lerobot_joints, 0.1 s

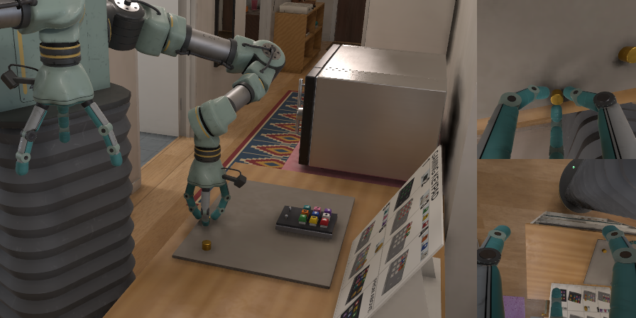R joints 109 39 -89 130 -106 110 146, 353 -144 319, 0 0 -100, 0 100 0, 142, tips 0 -82 147, 71 41 147, -71 41 147. L joints 62 59 -101 136 -154 93 4, 287 255 26, 0 0 -100, 64 -77 0, 26, tips 0 21 146, 18 -10 146, -18 -11 146. Torso joints 502. Base. Camera 1136 -648 690, -59 71 -38, 76 65 4
{"right_j1.pos": 108.6, "right_j2.pos": 39.0, "right_j3.pos": -88.6, "right_j4.pos": 130.1, "right_j5.pos": -106.4, "right_j6.pos": 110.5, "right_j7.pos": 145.6, "right_grip.pos": 100, "right_thumb_x.pos": 0.0, "right_thumb_y.pos": -81.8, "right_thumb_z.pos": 146.7, "right_index_x.pos": 70.7, "right_index_y.pos": 40.7, "right_index_z.pos": 146.7, "right_middle_x.pos": -70.8, "right_middle_y.pos": 40.7, "right_middle_z.pos": 146.7, "left_j1.pos": 61.7, "left_j2.pos": 59.4, "left_j3.pos": -100.8, "left_j4.pos": 136.2, "left_j5.pos": -153.9, "left_j6.pos": 92.7, "left_j7.pos": 4.4, "left_grip.pos": 18, "left_thumb_x.pos": 0.0, "left_thumb_y.pos": 20.7, "left_thumb_z.pos": 145.8, "left_index_x.pos": 17.6, "left_index_y.pos": -10.4, "left_index_z.pos": 145.6, "left_middle_x.pos": -18.4, "left_middle_y.pos": -10.6, "left_middle_z.pos": 145.5, "t1.pos": 502.3, "forward.pos": 0.0, "left.pos": 0.0, "turn_left.pos": 0.0}

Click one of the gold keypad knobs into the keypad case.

{"right_j1.pos": 108.6, "right_j2.pos": 39.0, "right_j3.pos": -88.6, "right_j4.pos": 130.1, "right_j5.pos": -106.4, "right_j6.pos": 110.5, "right_j7.pos": 145.6, "right_grip.pos": 100, "right_thumb_x.pos": 0.0, "right_thumb_y.pos": -81.8, "right_thumb_z.pos": 146.7, "right_index_x.pos": 70.7, "right_index_y.pos": 40.7, "right_index_z.pos": 146.8, "right_middle_x.pos": -70.7, "right_middle_y.pos": 40.7, "right_middle_z.pos": 146.8, "left_j1.pos": 61.7, "left_j2.pos": 59.4, "left_j3.pos": -100.8, "left_j4.pos": 136.2, "left_j5.pos": -153.9, "left_j6.pos": 92.7, "left_j7.pos": 4.4, "left_grip.pos": 14, "left_thumb_x.pos": 0.0, "left_thumb_y.pos": 17.5, "left_thumb_z.pos": 147.1, "left_index_x.pos": 15.8, "left_index_y.pos": -8.7, "left_index_z.pos": 146.9, "left_middle_x.pos": -16.0, "left_middle_y.pos": -8.9, "left_middle_z.pos": 146.8, "t1.pos": 502.3, "forward.pos": 0.1, "left.pos": 0.2, "turn_left.pos": 0.0}
